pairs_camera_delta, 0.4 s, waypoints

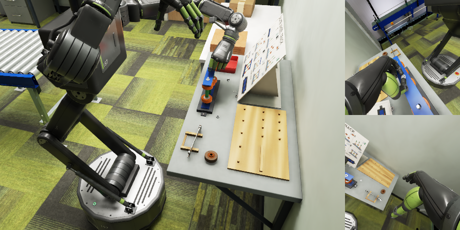R 14 -235 739, 3 74 67, 96 16 -22, 96, tips 15 -12 123, 21 106 124, 4 106 125, -13 107 122, -28 104 102. L 169 -198 1191, -24 67 70, 41 -58 70, 3, tips 18 -33 107, 18 -58 109, 7 -44 67, -10 -42 60, -21 -40 54. Base. Camera 1599, -3 -75 -67

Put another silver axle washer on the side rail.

R: position x=+0 y=+0 z=+0 | L: position x=+0 y=+3 z=+2 grip=-3 thumb thumb_x=+0 thumb_y=-3 thumb_z=-2 index index_x=+0 index_y=+3 index_z=-2 middle middle_x=+0 middle_y=+0 middle_z=+0 ring ring_x=+0 ring_y=+0 ring_z=+0 little little_x=+0 little_y=+0 little_z=+0 | base forward=+0 left=+0 turn_left=+0.0
